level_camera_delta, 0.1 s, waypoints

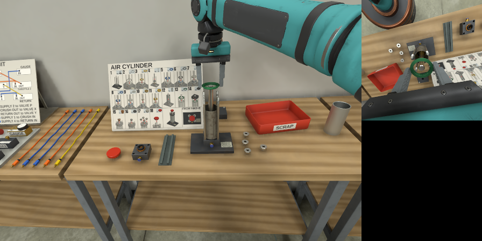R 72 277 621, 0 100 0, -100 0 8, 57. Base. Camera 539, -5 56 83, 100 9 0

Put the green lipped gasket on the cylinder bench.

R537482492500500500498 B500500500
